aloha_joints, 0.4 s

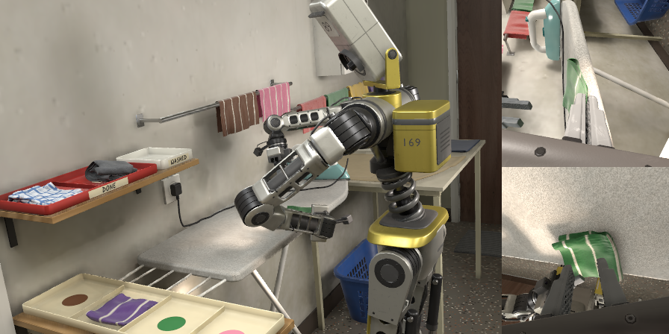R joints 77 36 -82 84 102 -88 -146, 449 -129 987, -27 27 -92, 17 -93 -32, 30. L joints 54 25 -123 111 -55 -51 11, 315 -77 886, 56 -79 -24, 0 29 -96, 3. Torso joints 490. Base. Camera -519 1482 1513, 55 -80 -24, -84 -54 -10
[0.937, 0.442, -2.139, 1.929, -0.963, -0.891, 0.194, 0.03, 1.341, 0.636, -1.431, 1.473, 1.777, -1.541, -2.545, 0.27, 0.490, 0.000, 0.000, 0.000]

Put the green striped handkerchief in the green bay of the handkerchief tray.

[0.992, 0.438, -2.132, 1.985, -0.863, -0.902, 0.152, 0.00, 1.346, 0.651, -1.431, 1.471, 1.774, -1.538, -2.489, 0.27, 0.490, 0.000, 0.000, 0.000]
